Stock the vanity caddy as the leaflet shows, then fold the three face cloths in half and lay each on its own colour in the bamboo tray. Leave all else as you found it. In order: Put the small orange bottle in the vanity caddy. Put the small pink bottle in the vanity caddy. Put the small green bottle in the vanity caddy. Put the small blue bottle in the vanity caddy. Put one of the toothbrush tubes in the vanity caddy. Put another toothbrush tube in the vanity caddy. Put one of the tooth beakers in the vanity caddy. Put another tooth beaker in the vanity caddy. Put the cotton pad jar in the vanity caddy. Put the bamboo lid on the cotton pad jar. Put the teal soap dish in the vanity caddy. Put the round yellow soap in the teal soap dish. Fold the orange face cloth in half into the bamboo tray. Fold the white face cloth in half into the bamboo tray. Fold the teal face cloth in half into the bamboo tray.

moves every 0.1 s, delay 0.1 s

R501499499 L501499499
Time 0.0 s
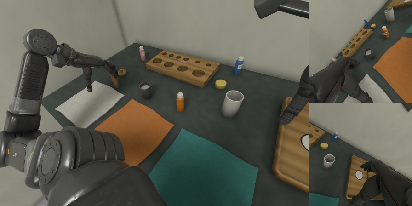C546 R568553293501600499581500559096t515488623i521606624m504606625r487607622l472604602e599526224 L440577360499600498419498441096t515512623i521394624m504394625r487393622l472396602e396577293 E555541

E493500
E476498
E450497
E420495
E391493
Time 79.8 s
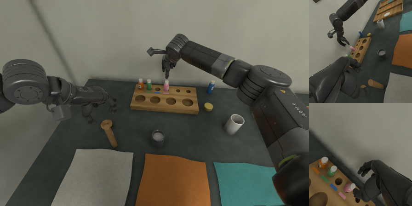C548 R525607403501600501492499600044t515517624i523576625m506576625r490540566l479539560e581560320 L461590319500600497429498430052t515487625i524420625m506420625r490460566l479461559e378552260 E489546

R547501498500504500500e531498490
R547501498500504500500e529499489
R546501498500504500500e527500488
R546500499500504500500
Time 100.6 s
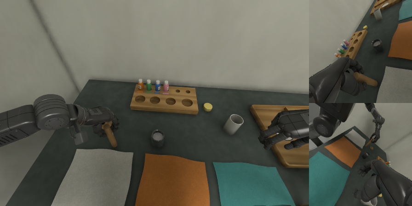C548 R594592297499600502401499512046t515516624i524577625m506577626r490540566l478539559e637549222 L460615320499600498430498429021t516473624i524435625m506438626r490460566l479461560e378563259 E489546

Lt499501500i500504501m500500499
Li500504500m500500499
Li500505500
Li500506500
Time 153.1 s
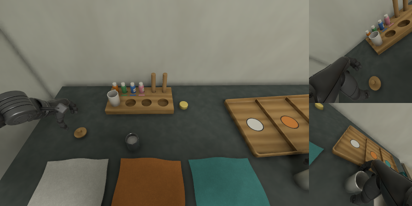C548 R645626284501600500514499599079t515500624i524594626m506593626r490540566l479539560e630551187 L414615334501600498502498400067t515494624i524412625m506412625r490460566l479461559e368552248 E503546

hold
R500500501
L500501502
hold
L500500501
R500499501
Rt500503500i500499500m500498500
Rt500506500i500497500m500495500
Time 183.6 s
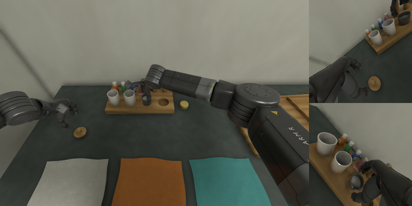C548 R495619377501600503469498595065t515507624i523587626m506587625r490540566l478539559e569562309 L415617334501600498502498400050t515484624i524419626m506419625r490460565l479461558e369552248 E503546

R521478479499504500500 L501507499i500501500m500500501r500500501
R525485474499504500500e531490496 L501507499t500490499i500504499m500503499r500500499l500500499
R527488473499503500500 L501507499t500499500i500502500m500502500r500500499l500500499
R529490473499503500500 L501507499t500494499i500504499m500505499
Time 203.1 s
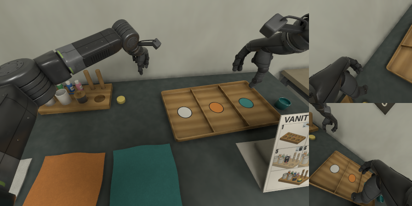C548 R574560336502600501489499599065t515507624i523587626m506587625r490540566l478539559e638539264 L490592391502600498477499403041t515481624i524425625m506425626r490460566l479461559e432551315 E503546

B521455450
B524448441
R500499499 B525443436
B527440431
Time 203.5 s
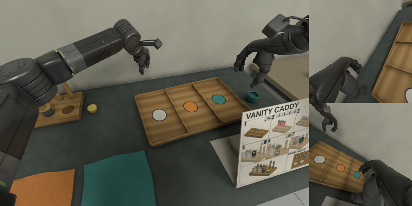C548 R574560336501600500489500599065t515507624i523587626m506587625r490540566l478539559e637539262 L489592391501600498477498403041t515481624i524425625m506425626r490460566l479461559e431551315 E503546

B528436428
B528436427
B527437429
B527440431
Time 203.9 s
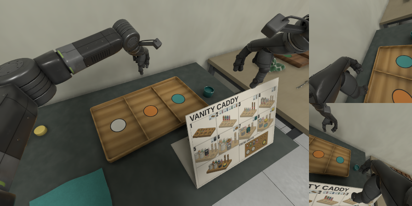C548 R574560335501600501489500599065t515507624i523587626m506587625r490540566l478539559e637539261 L489592391501600498477498403041t515481624i524425625m506425626r490460566l479461559e431550315 E503546

B525444436
B522451444
B519458452
B516467462
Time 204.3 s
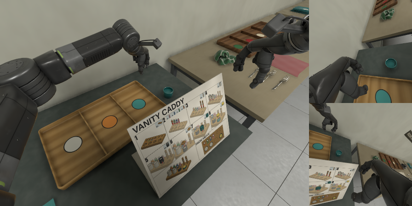C548 R573560335501600501489500599065t515507624i523587626m506587625r490540566l478539559e634539262 L488592390500600498477498403041t515481624i524425625m506425626r490460566l479461559e428550313 E503546

B512476472
B507486483
B503494493
hold
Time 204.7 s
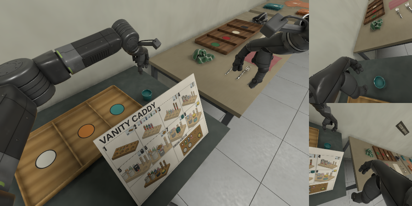C548 R573560335501600501489499599065t515507624i523587626m506587625r490540566l478539559e631538264 L488592390500600498477498403041t515481624i524425625m506425626r490460566l479461559e424551311 E503546

hold
L501499500
hold
hold
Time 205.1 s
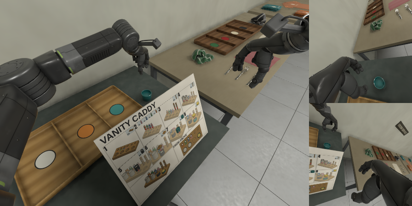C548 R574560336501600501489499599065t515507624i523587626m506587625r490540566l478539559e633539264 L489592391501600498477498403041t515481624i524425625m506425626r490460566l479461559e427551312 E503546

hold
hold
hold
hold
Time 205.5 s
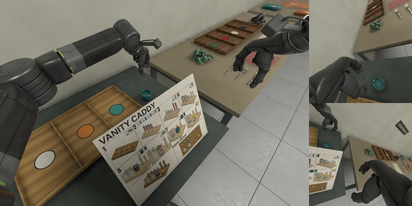C548 R574560336501600501489499599065t515507624i523587626m506587625r490540566l478539559e633539264 L489592391501600498477498403041t515481624i524425625m506425626r490460566l479461559e426551312 E503546

hold
E510497
E530493
E547488
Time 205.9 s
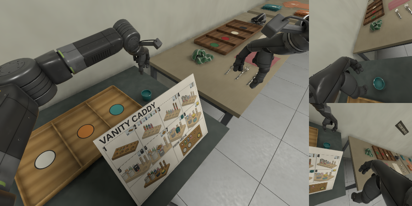C548 R575560334501600501491499600065t515507624i523587626m506587625r490540566l478539559e633539262 L492592391501600498475498403041t515481624i524425625m506425626r490460566l479461559e428551313 E504546

E547489
hold
hold
hold
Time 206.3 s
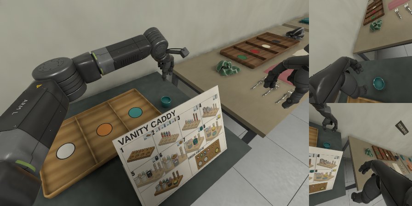C545 R593561320501600500508499600065t515507624i523587626m506587625r490540566l478539559e637540239 L520593390500600498459498409041t515481624i524425625m506425626r490460566l479461559e443552325 E514543

hold
hold
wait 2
L499507500t500505500i500494500m500494499
L499517500t500511500i500489500m500489499
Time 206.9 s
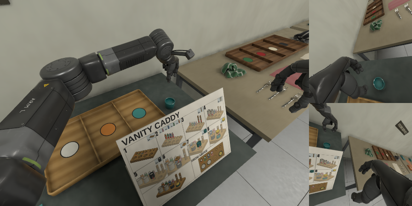C545 R594561319501600500509499600065t515507624i523587626m506587625r490540566l478539559e637540237 L522594390500600498458498409043t515482624i524424625m506424626r490460566l479461559e444552325 E514543

L500527500t500516501i500484500m500484500
L500532500t500515500i500486500m500486500
L500535501t500509500i500492500
L500535503
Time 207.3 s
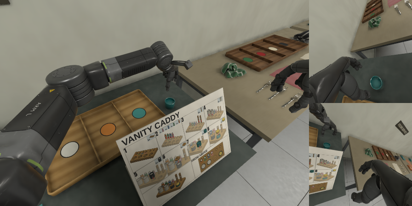C545 R594561319501600500509499600065t515507624i523587626m506587625r490540566l478539559e637540237 L522607391500600498458498409077t515499624i524407625m507407625r490460566l479461559e445559325 E514543

L500535503m500499500
L500535502e506515498
L500528501
L499519500
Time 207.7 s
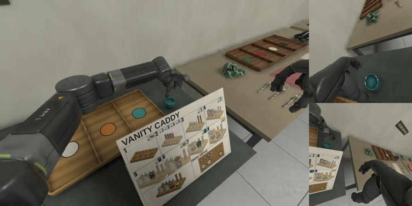C545 R594561319501600500509499600065t515507624i523587626m506587625r490540566l478539559e637540237 L523621392500600498458498409079t515500624i524407625m507406625r490460566l479461559e448565324 E514543

L499509500
hold
hold
hold
L499502498
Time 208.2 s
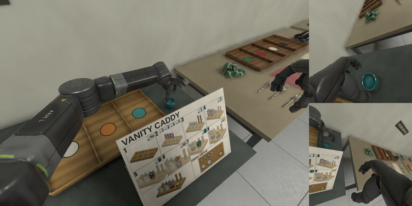C545 R594561319501600501509499600065t515507624i523587626m506587625r490540566l478539559e637540237 L523623392500600498458498409079t515500624i524407625m507406625r490460566l479461559e448567324 E514543

L500507497
L500512496
L500515496
L500517498
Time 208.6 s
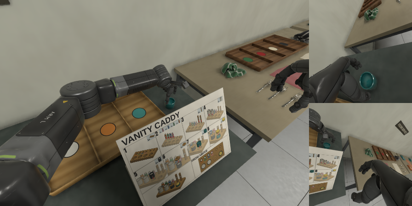C545 R594561319501600500509499600065t515507624i523587626m506587625r490540566l478539559e637540237 L523628391500600498458498409079t515500624i524407625m507406625r490460566l479461559e448569323 E514543

L499517499
L499513499
L499509499
L499504499
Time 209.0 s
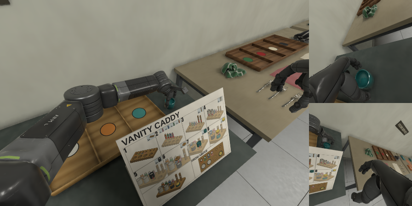C545 R594561319501600500509499600065t515507624i523587626m506587625r490540566l478539559e637540237 L524634391500600498458498409079t515500624i524407625m507406625r490460566l479461559e450572322 E514543

hold
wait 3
Lt500494500i500505500m500505500
hold
Lm500505500
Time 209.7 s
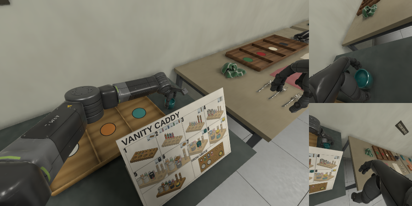C545 R594561319501600500509499600065t515507624i523587626m506587625r490540566l478539559e637540237 L523634391500600498458498409074t515497624i524409625m507408625r490460566l479461559e450572322 E514543

Lt500495500i500505500m500505500
Lt500495500i500505500m500505500
Lt500495500i500505500m500505500
Lt500495500i500505500m500505500
